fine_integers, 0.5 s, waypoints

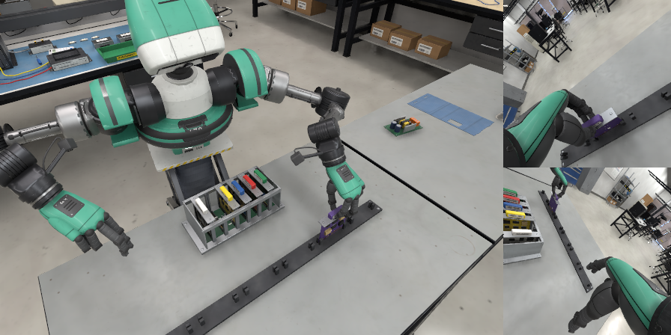R 430 -301 226, 1 0 -100, 72 70 1, 96, tips 15 -12 123, 24 105 124, 6 106 125, -9 40 66, -21 39 60. L 525 254 121, 0 0 -100, -99 -16 0, 9, tips 15 -33 124, 25 -57 126, 6 -57 125, -10 -41 57, -22 -41 52. Camera 911 -172 773, -67 31 -68, 43 90 -2
43029,-30073,22571,12215,28863,117,9600,1511,-1246,12290,2385,10543,12435,615,10642,12549,-944,4039,6567,-2129,3927,5976,52483,25383,12100,-23900,20362,18,935,1529,-3260,12438,2487,-5661,12585,635,-5729,12499,-992,-4144,5689,-2181,-4116,5185

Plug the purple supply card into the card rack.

42944,-29984,22571,12158,28880,129,9600,1547,-1185,12350,2371,10495,12461,610,10662,12546,-945,4047,6563,-2107,3891,5949,52383,25415,13911,-23890,20379,15,0,1729,-4659,12038,2274,-4788,12279,632,-5147,12216,-997,-4201,5635,-2145,-4123,5165
